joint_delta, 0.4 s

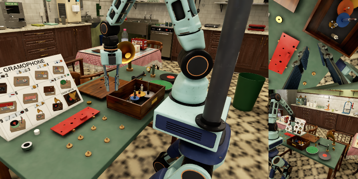R joints -27 18 -30 125 14 41 33, 407 5 156, -1 0 -100, -70 -72 1, 30. Torso joints 355. Base. Camera -115 661 530, 46 -78 -42, -85 -52 3

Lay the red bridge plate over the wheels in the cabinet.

R436543492457537508688500 B500500500
